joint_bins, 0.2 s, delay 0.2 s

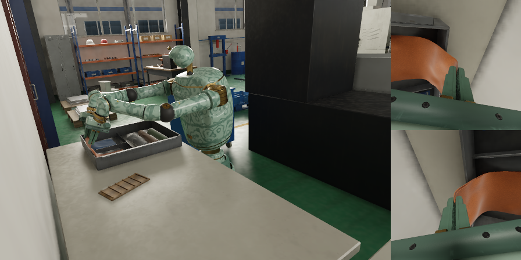R joints 100 11 -74 53 -135 84 101, 748 -71 134, 45 20 -87, -88 -4 -46, 3. L joints 96 5 -62 50 85 -91 -29, 747 48 137, 44 -20 -88, 89 -4 46, 3. Torso joints 213. Base. Camera 921 1341 570, -49 -81 -32, -84 53 -7

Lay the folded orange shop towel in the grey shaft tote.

125 131 126 135 125 128 134 0 124 132 127 137 126 129 132 14 128 128 128 128
